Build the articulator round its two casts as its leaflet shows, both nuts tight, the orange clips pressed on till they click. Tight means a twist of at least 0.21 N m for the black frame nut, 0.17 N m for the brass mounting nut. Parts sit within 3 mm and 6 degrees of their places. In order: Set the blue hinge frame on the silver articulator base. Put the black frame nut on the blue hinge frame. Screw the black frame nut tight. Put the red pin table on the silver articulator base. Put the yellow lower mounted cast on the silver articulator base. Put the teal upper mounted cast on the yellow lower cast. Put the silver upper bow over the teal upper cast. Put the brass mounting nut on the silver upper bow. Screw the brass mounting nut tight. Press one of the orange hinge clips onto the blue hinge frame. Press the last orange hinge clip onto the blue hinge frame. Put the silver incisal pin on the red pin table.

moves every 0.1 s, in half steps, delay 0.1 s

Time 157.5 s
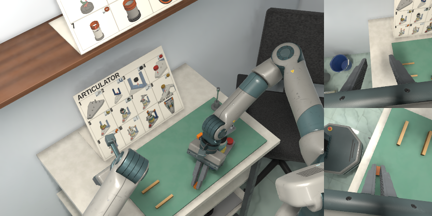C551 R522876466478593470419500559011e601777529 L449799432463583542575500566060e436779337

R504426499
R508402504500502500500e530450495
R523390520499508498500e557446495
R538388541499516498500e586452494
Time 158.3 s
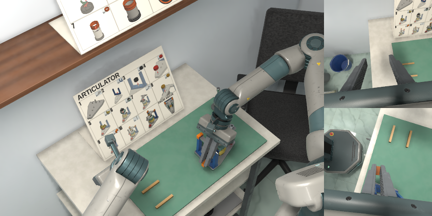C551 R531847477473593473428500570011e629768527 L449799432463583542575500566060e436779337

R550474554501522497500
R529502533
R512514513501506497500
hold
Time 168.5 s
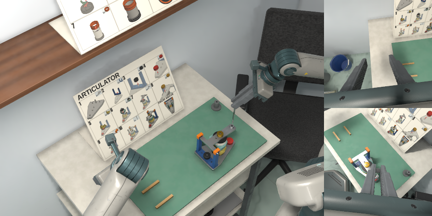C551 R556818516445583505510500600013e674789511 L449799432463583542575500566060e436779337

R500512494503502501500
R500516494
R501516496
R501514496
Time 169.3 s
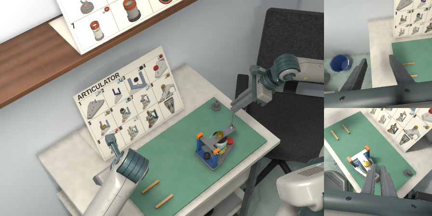C551 R555823515444583506510499599013e675790511 L449799432463583542575500566060e436779337

hold
R501512496
R501530496
R501554496
R501568497e510520491
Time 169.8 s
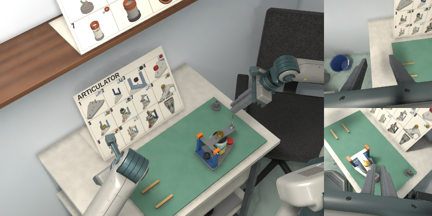C551 R555826515444583507511499599013e676791510 L449799432463583542575500566060e436779337

R501578497e510522491
R501576497
R501564496
R501550496
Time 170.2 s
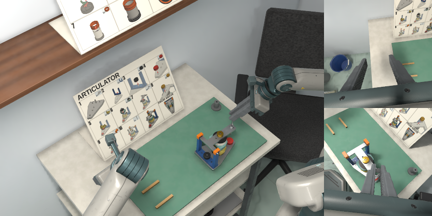C551 R555839516444583506510499599013e677794509 L449799432463583542575500566060e436779337

R501534496
R501524497
hold
hold
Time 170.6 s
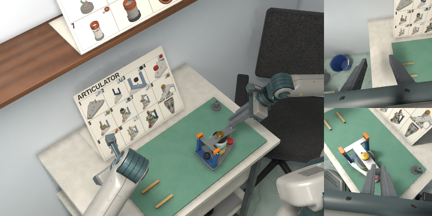C551 R555845515444583506510499599013e678794508 L449799432463583542575500566060e436779337

hold
hold
R501498496500500500516
hold
hold
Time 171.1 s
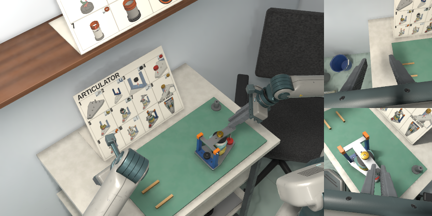C551 R555846515444583506510499599029e678794508 L449799432463583542575500566060e436779337

R499498498
R503488497
R510472497
R518448490500500500507
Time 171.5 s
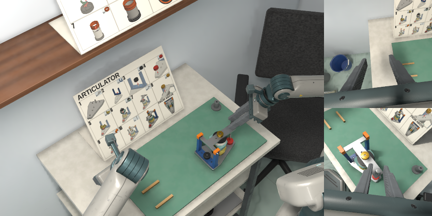C551 R556845515444583506510500599029e678795508 L449799432463583542575500566060e436779337

R523426480
R522404470500498500518
R522388464
R519384461500500500510
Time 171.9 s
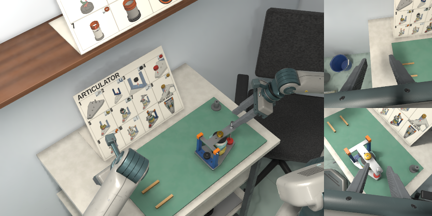C551 R559833512444583506510500599048e680795507 L449799432463583542575500566060e436779337

R519390459
R516412455
R513442454
R509470462
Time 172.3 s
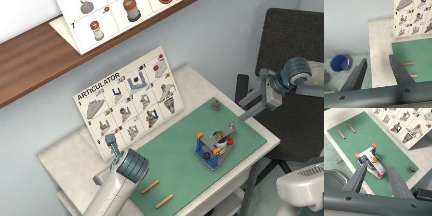C551 R562816506444583507511499599058e678792508 L449799432463583542575500566060e436779337

hold
R501494489500498500505
hold
hold
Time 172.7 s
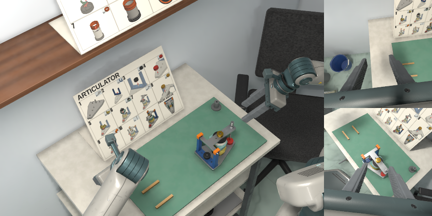C551 R563813502444583506510499599063e678791508 L449799432463583542575500566060e436779337

R501498496500500500497
hold
hold
R501498497
